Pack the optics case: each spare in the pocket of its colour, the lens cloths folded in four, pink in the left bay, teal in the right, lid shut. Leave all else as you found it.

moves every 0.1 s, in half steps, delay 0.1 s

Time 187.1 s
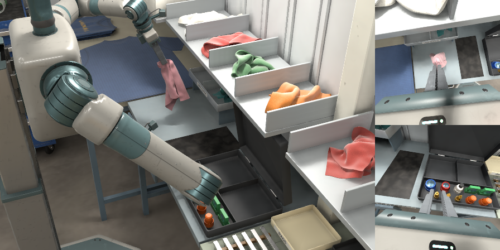C535 R488774574566571525535500406025e504726498 L473725683535593513535500406003e379676720

hold
hold
hold
hold
hold
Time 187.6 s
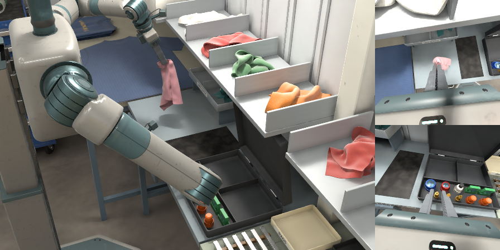C535 R488774574566571525535500406025e504726498 L473725683535593513535500406003e379676720

hold
hold
hold
hold
hold
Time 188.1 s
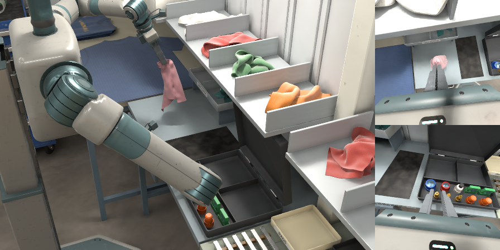C535 R488774574566571525535500406025e504726498 L473726683535593513535500406003e379676720

hold
hold
hold
hold
hold
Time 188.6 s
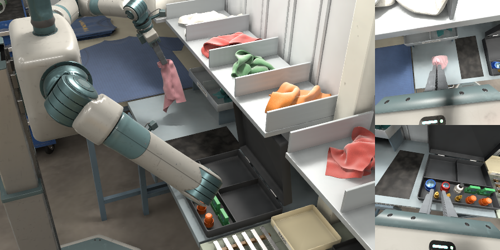C535 R488774574566571525535500406025e504726498 L473726683535593513535500406003e379676720

hold
hold
hold
hold
hold
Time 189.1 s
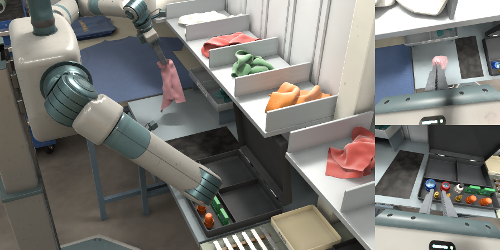C535 R488774574566571525535500406025e504726498 L473726683535593513535500406003e379676720

hold
hold
hold
hold
hold
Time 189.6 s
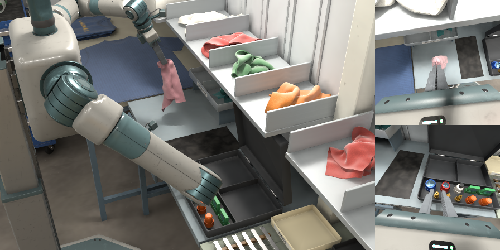C535 R488774574566571525535500406025e504726498 L473725683535593513535500406003e379676720

hold
hold
hold
hold
hold
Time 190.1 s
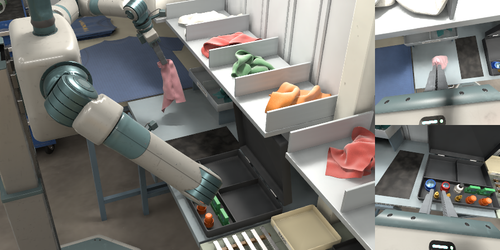C535 R488774574566571525535500406025e504726498 L473726683535593513535500406003e379676720

hold
hold
hold
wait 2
L504498487
L509500475
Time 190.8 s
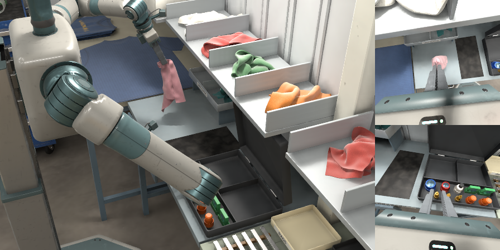C535 R488774574566571525535500406025e504726498 L473726683535593513535500406003e379676720

L516502456
L523504443500500502500
L527506432
L527506428
L528506426500500502500
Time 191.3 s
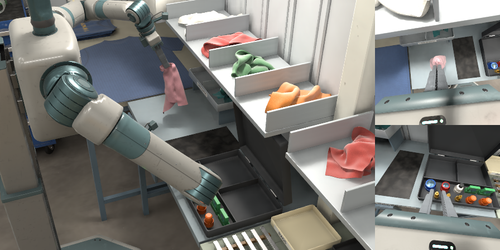C535 R488774574566571525535500406025e504726498 L477727674535593513535500406003e391682718

L528506424
L530506424500502502500e592532474
L530506426500502502500
L527510428500500502500
L524514435500500502500
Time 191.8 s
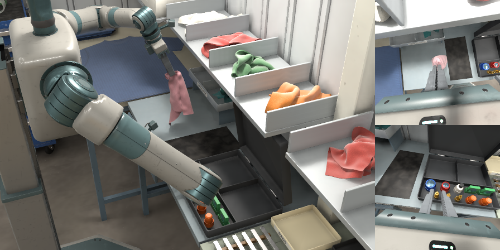C535 R488774574566571525535500406025e504726498 L482728661534593512534500406003e408689713

L519526453500500502500
L513538474
L503546494
L497548508
L493546517
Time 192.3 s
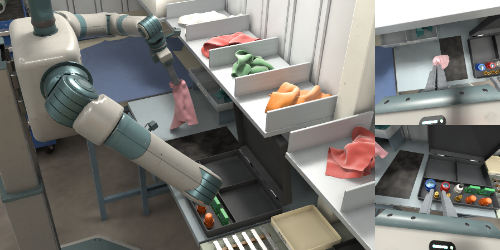C535 R488774574566571525535500406025e504726498 L485735654532594512535500406003e412694710

L492546523
L491546529
L490548535
L486548542
L483550548
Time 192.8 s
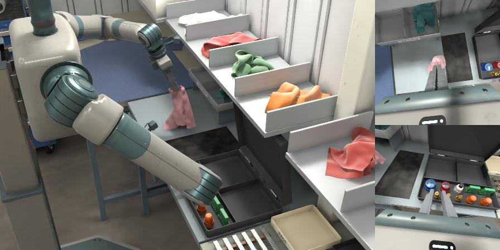C535 R488774574566571525535500406025e504726498 L484744659532594512535500406003e403696712

L483550550
L482550552
L484550552
L484550552
L484550552
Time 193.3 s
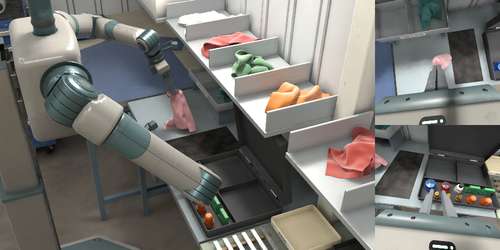C535 R488774574566571525535500406025e504726498 L481754669532594512534500406003e392695714

L484550554
L482550554
L484550554
L482550554
L484550552
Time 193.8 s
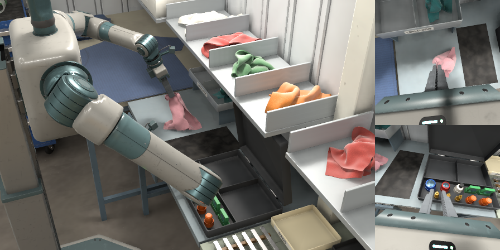C535 R488774574566571525535500406025e504726498 L478764680532594512534500406003e383694715

L484550552
L484550552
L482552554
L482552554
L482552552e484494501
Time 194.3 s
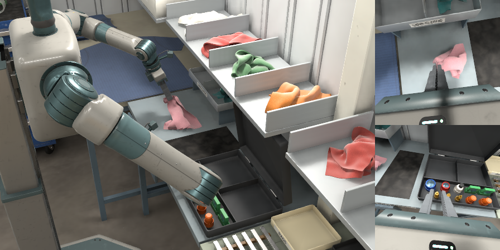C535 R488774574566571525535500406025e504726498 L476775690532594512534500406003e377692715

L484550552
L484548552
L485548550
L483544548
L483540548
